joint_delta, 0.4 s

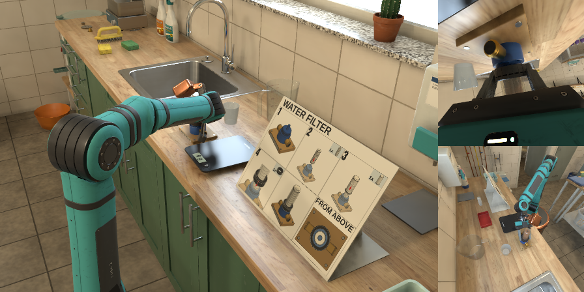R joints -31 0 109 58 40 -77, 610 475 58, 25 78 -57, -95 30 0, 58. Base. Camera -93 -766 771, 47 73 -50, 84 -54 0

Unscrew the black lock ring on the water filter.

R536539455518676369490 B500500500
